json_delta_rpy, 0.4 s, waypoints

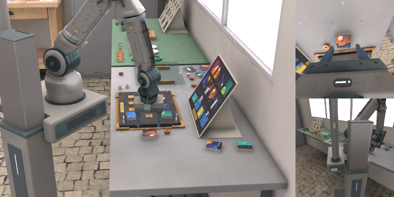R 214 -307 58, 16 13 -98, -61 79 0, 70. Base. Camera -943 -1161 822, 73 54 -41, 60 -80 0

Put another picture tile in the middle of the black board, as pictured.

{"arm": {"position": {"x": 1.2, "y": -4.2, "z": -40.9}, "rotation": {"roll": 0.1, "pitch": 0.0, "yaw": -2.8}}, "base": {"forward": 0.1, "left": 0.0, "turn_left": 0.0}}
